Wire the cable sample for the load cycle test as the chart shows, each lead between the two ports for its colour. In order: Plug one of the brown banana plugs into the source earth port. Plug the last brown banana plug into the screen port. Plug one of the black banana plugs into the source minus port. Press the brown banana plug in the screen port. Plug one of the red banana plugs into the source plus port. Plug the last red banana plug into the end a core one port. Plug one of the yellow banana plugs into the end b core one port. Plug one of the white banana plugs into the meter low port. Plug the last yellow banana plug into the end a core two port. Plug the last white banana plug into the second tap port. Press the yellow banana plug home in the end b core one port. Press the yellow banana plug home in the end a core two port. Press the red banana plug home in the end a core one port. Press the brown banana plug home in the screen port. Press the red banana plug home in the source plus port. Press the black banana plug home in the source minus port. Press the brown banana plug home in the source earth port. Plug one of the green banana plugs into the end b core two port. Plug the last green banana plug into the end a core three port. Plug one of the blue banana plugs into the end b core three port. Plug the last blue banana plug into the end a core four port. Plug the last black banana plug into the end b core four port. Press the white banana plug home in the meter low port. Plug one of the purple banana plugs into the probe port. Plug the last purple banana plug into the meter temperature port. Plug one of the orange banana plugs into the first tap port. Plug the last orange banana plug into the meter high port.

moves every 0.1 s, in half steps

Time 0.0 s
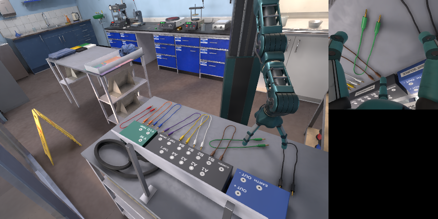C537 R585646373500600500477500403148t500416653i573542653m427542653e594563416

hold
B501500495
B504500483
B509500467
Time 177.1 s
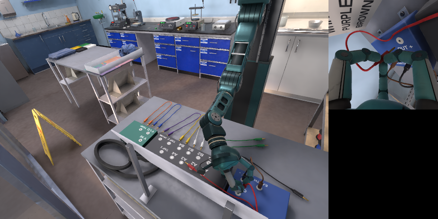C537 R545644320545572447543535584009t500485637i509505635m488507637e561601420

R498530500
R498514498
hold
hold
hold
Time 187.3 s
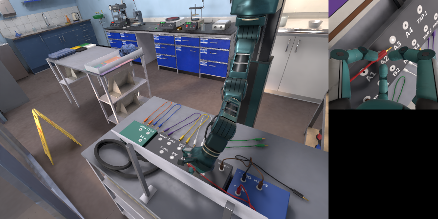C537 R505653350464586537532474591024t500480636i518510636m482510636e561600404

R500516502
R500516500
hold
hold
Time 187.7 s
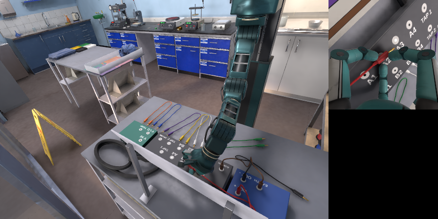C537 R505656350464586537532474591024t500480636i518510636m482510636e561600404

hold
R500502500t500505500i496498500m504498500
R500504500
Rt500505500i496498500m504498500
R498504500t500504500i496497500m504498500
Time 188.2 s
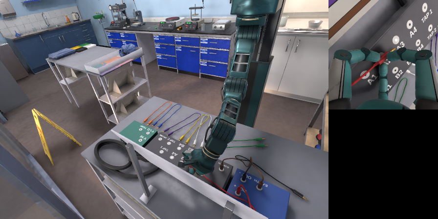C537 R505656350464586537532474591017t500484636i515508636m485509636e561600404

Rt500503500m504498500
Rt500499500i499499499m501499499
Rt500501498i497498497m504498497
hold
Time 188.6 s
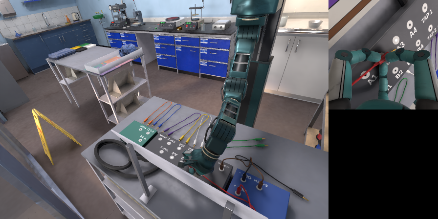C537 R505656350464586537532474591013t500485636i512507636m486508636e561600404

Rt500503498m504497497
Ri499499501
hold
R500502502
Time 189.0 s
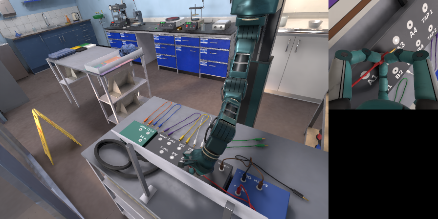C537 R505656350464586537532474591011t500486636i510506634m487508636e561600404

R500496502i500500501m504497497
R500488502
R498482500i501500501
R500480500t500502499i502501502m503497498
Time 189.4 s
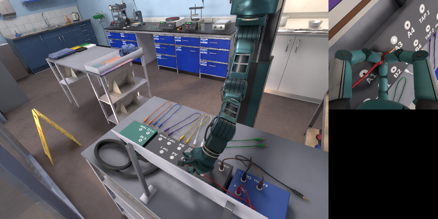C537 R505655351464586537532474591011t500486636i510506635m487508636e561601404

R500484500m503497498
Ri501500501m503497498
R500498500m503497498
Rm503497498
Rm503497497
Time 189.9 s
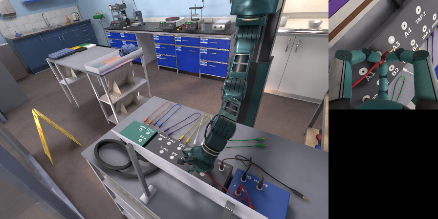C537 R505652351464586537532474591012t500486636i511506636m487508636e561601404

Rm503497497
R500498500m503497497
R500490500m503497497e500490500
R500474500m503497497e500474500
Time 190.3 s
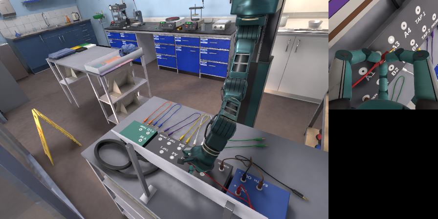C537 R505651351464586537532474591012t500486636i511506636m487508636e561600404

R500458500m503497497e500460500
R500448500m503497497e500456500
R500448500m503497497e500458500
R500456500m503497497e500460500
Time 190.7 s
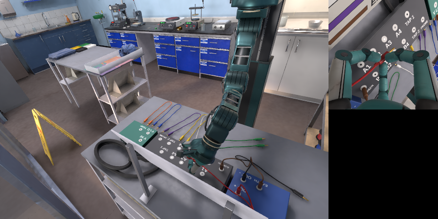C537 R505641350464586537532474591012t500486636i511506636m487508636e561591404

R500462500m503497497e500462500
R500466500m503497497e500462500
R500474500m503497497e502464500
R500486500m503497497e502476502
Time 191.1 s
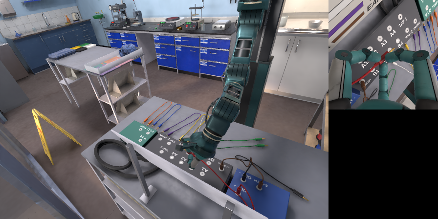C537 R505634350464586537532474591012t500486636i511506636m487508636e561583404

Rm503497497e502492502
R500502500m503497497
R500500500m503497497
Rm503497498
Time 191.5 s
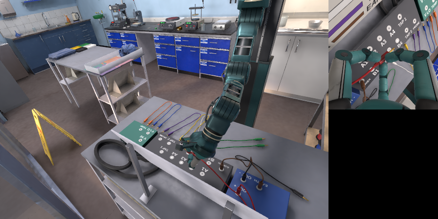C537 R505633350464586537532474591012t500486636i511506636m487508636e561582404

R502498500498500500500m503497498
R506498498494500496500m503497497
R510500499489498487500m503497497
R514500497483496481500m503497497
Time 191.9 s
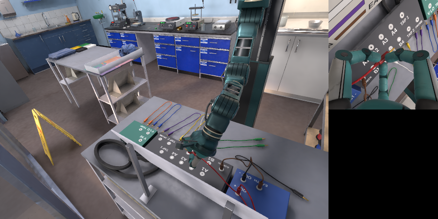C537 R507633350468589533531477592012t500486636i511506636m487508636e560585406

R518502495478494476500m503497497
R518504495476494474500t500503498i500499500m503496497
R517506493476494472500i500499500m503497497
R515506491476494472500i500499500m503496497
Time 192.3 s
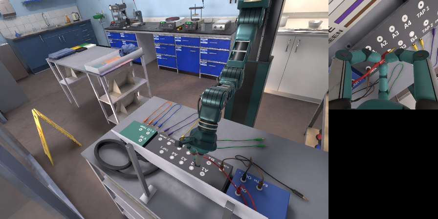C537 R511634348484597516523488597011t500486636i511506636m487508636e558591411

R515508491476494472500i501499500m503497497
R513510491476492472500i501499500m503497498
R511512491476494472500i500499500m503497497
R509514493474498474500i500499501m503497498
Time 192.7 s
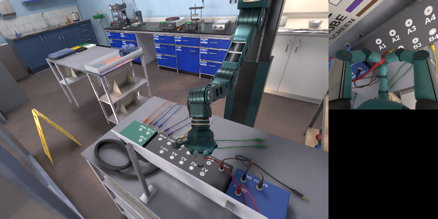C537 R514637346504600498517502599011t500486636i511507636m487508636e553594416

R507514492474504476500m503497498
R505514492474508476500i500499500m503497498
R505514492474508476500t500502499i501499500m503497498
R502516494474508476500i501499500m503497498
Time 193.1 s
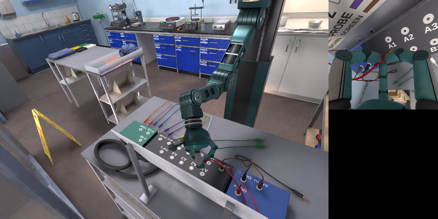C537 R516639343518596480522516596011t500486636i511506636m487508636e551599422

R500518496474510476500i501499500m503497498
R498518498472510476500i501499500m503497498
R498520498472510476500i501499500m503497498
R498518500474510476500i500499500m502497498
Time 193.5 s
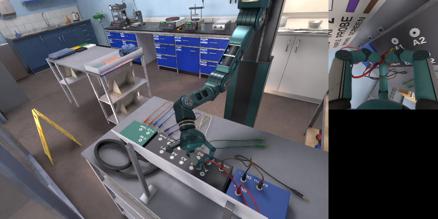C537 R516643342534584457534531589011t500486636i511507636m487507636e549603428

R496518502476508476500i500499500m502497498
R496520500481506484500i500499500m502497498
R496520498489506491500i500499500m502497498
R500514498i500499500m502497498
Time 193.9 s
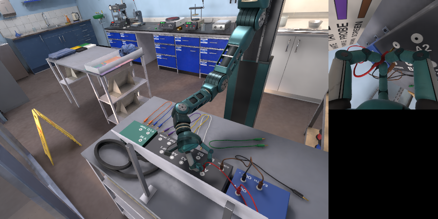C537 R516647341541572445543538582011t500486636i511507636m487507636e548605432

Ri500499500m502497498
Ri500499500m502497498
Ri500499500m502497498
Ri501499500m502497498
R500502500i501499500m502497498
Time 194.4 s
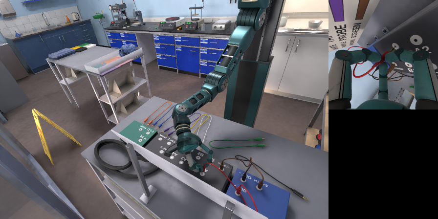C537 R516648341541572444543539582011t500486636i511507636m487507636e548605432

R500506500i500499500m502497498
R500508498i500499500m502497498
R500506500i501499500m502498498
R500504500i500499500m502497498
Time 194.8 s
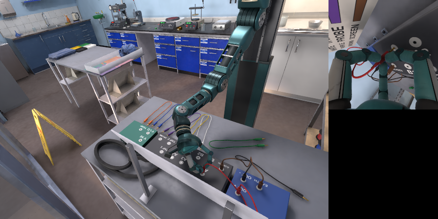C537 R516649341541572444543539582011t500486636i511507636m487507636e548604431

R500504502502502498500i500499500m502497498
R498504502504500500500i500499500m502497498
R496504504506500504500i499499499m502498498
R496504506509500509500m502498498
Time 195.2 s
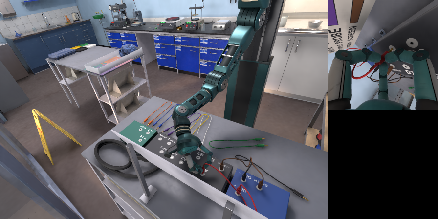C537 R515650342541574446543537582011t500486636i511506636m487507636e548604431

R498502506511500511500m502498498
R496500506515498513500t500501499m503497498
R496500504517498513500
R498498502517498513500
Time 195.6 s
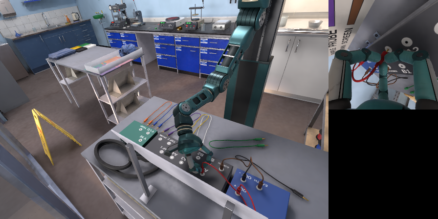C537 R514650343533583456539531587011t500485636i510506635m487508636e549604430

R500498500515498513500
R500498500515498513500
R500498500515498513500
R500498500509498509500
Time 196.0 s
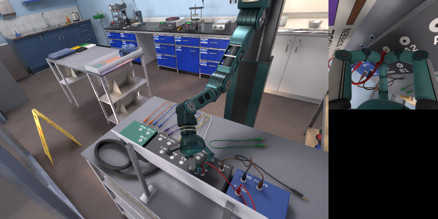C537 R514650343526590466535525590011t500485636i510506635m487507636e551603427

hold
R498500500
hold
hold
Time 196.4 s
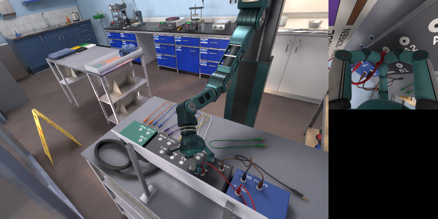C537 R514650343525591466534524591011t500485636i510506635m487507636e551603427

Rt500503499i499499499m503497498
Rt500505497i496498497m505495496
R500502500i495497497m506495495
R500504500t500506497m507494495
